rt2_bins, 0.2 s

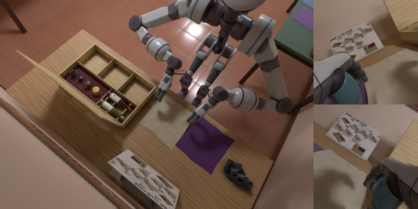R 561 -99 890, 30 7 -95, 95 6 31, 60, tips 21 18 153, 30 98 155, 6 98 155. L 563 162 891, 30 -15 -94, -95 2 -31, 60, tips 21 -18 153, 30 -99 154, 6 -98 154. Base. Camera 1156 166 2197, -36 -18 -91, -59 80 8

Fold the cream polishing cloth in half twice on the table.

0 127 126 135 128 128 128 126 128 128 128 128 128 128 128 128 128 128 129 136 128 128 128 125 128 128 128 128 128 128 128 128 128 128 128 128
